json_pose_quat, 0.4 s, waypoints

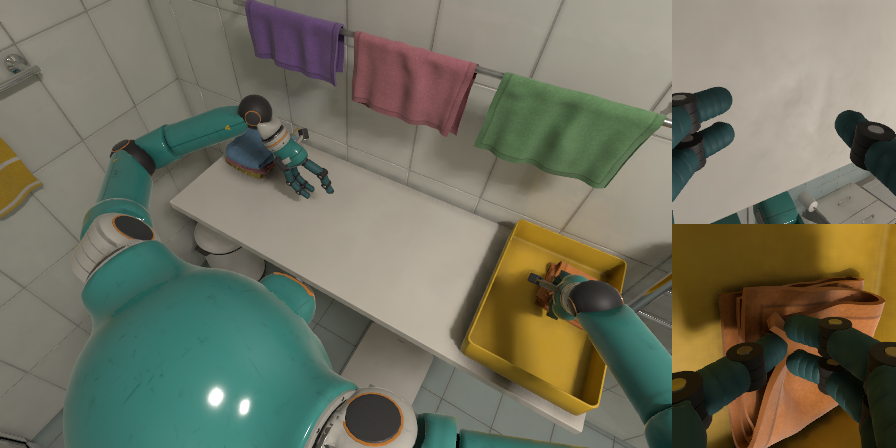R 559 -400 908, 55 6 -83, 83 7 56, 0, tips 0 -7 144, 12 8 145, -12 8 145. L 462 176 976, 14 -54 -83, 5 -83 55, 60, tips 0 39 146, 12 -38 147, -12 -38 147. Base. Camera -21 -249 1667, 48 37 -79, 58 -81 -2
{"right": {"position": [0.559, -0.400, 0.908], "rotation": [0.192, 0.648, 0.704, 0.218], "gripper": 0.000, "thumb": [0.000, -0.007, 0.144], "index": [0.012, 0.008, 0.145], "middle": [-0.012, 0.008, 0.145]}, "left": {"position": [0.462, 0.176, 0.976], "rotation": [0.286, 0.955, 0.044, 0.062], "gripper": 0.060, "thumb": [0.000, 0.039, 0.146], "index": [0.012, -0.038, 0.147], "middle": [-0.012, -0.038, 0.147]}, "base": [0.000, 0.000, 0.000]}

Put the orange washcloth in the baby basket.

{"right": {"position": [0.557, -0.400, 0.904], "rotation": [0.161, 0.657, 0.713, 0.185], "gripper": 0.005, "thumb": [0.000, -0.013, 0.145], "index": [0.012, 0.012, 0.147], "middle": [-0.012, 0.012, 0.146]}, "left": {"rotation": [0.285, 0.955, 0.044, 0.061], "index": [0.012, -0.037, 0.147]}}
